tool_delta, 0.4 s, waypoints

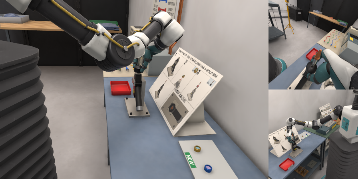R 40 300 857, -33 93 -18, -46 1 89, 42, tips 15 17 125, 23 74 125, 5 74 125, -10 42 56, -22 42 51. Base. Camera 507, 3 43 90, 100 -6 0

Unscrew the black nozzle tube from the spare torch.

R502495500468501577501t501500500i500502500m500502500r500499503l500499503 B500500500
